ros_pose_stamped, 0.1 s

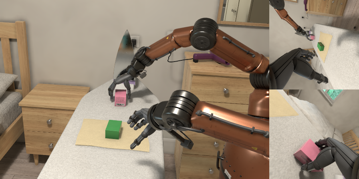R 632 -265 911, -1 9 -100, 100 9 0, 67, tips 13 -1 105, 18 79 106, 3 78 105, -11 79 102. L 540 263 1032, 59 -8 -80, 0 99 -11, 74, tips 12 4 105, 17 -82 106, 3 -82 106, -11 -83 102. Camera 519 978 1465, 4 -92 -38, -100 -6 5
right_pose: {position: {x: 0.6322, y: -0.2649, z: 0.9110}, orientation: {x: -0.675, y: -0.736, z: -0.029, w: 0.034}}
right_gripper: {position: 0.0668}
right_thumb: {thumb_x: 0.0127, thumb_y: -0.0008, thumb_z: 0.1048}
right_index: {index_x: 0.0177, index_y: 0.0790, index_z: 0.1058}
right_middle: {middle_x: 0.0033, middle_y: 0.0783, middle_z: 0.1054}
right_ring: {ring_x: -0.0107, ring_y: 0.0786, ring_z: 0.1022}
left_pose: {position: {x: 0.5400, y: 0.2632, z: 1.0315}, orientation: {x: -0.019, y: 0.948, z: -0.051, w: 0.313}}
left_gripper: {position: 0.0741}
left_thumb: {thumb_x: 0.0124, thumb_y: 0.0043, thumb_z: 0.1047}
left_index: {index_x: 0.0173, index_y: -0.0823, index_z: 0.1056}
left_middle: {middle_x: 0.0029, middle_y: -0.0824, middle_z: 0.1059}
left_ring: {ring_x: -0.0106, ring_y: -0.0828, ring_z: 0.1019}

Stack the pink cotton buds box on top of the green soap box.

right_pose: {position: {x: 0.6321, y: -0.2649, z: 0.9081}, orientation: {x: -0.676, y: -0.736, z: -0.030, w: 0.033}}
right_gripper: {position: 0.0648}
right_thumb: {thumb_x: 0.0127, thumb_y: 0.0022, thumb_z: 0.1048}
right_index: {index_x: 0.0177, index_y: 0.0788, index_z: 0.1057}
right_middle: {middle_x: 0.0032, middle_y: 0.0776, middle_z: 0.1054}
right_ring: {ring_x: -0.0108, ring_y: 0.0768, ring_z: 0.1022}
left_pose: {position: {x: 0.5401, y: 0.2633, z: 1.0315}, orientation: {x: -0.019, y: 0.948, z: -0.051, w: 0.313}}
left_thumb: {thumb_x: 0.0125, thumb_y: 0.0036, thumb_z: 0.1042}
left_index: {index_x: 0.0172, index_y: -0.0820, index_z: 0.1055}
left_middle: {middle_x: 0.0029, middle_y: -0.0826, middle_z: 0.1059}
left_ring: {ring_x: -0.0107, ring_y: -0.0830, ring_z: 0.1019}
